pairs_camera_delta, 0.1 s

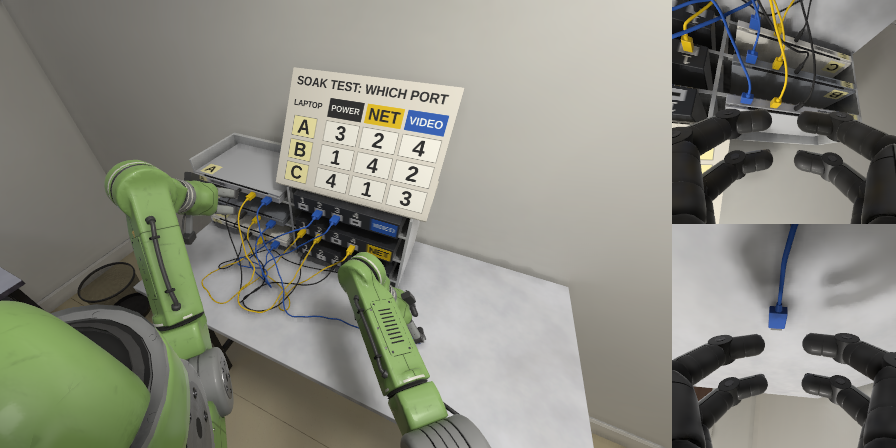R 189 253 724, 55 60 58, -8 -66 75, 27, tips 19 -21 131, 18 22 131, -18 22 131, -18 -22 131. L -278 -50 694, 6 0 100, -100 -5 6, 18, tips 18 17 130, 18 -17 130, -18 -16 131, -18 17 131. Base. Head 25 41. Camera 1532, 0 -75 -66

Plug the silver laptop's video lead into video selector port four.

R: position x=+7 y=+8 z=+5 rotation rx=+0.1 ry=+5.5 rz=-2.6 thumb thumb_x=+0 thumb_y=+0 thumb_z=+0 index index_x=+0 index_y=+0 index_z=+0 middle middle_x=+0 middle_y=+0 middle_z=+0 ring ring_x=+0 ring_y=+0 ring_z=+0 | L: position x=+0 y=+0 z=+0 grip=-1 thumb thumb_x=+0 thumb_y=+0 thumb_z=+0 index index_x=+0 index_y=+0 index_z=+0 middle middle_x=+0 middle_y=+0 middle_z=+0 ring ring_x=+0 ring_y=+0 ring_z=+0 | base forward=+0 left=+0 turn_left=+0.0 | head pan=-0.1 tilt=+0.0
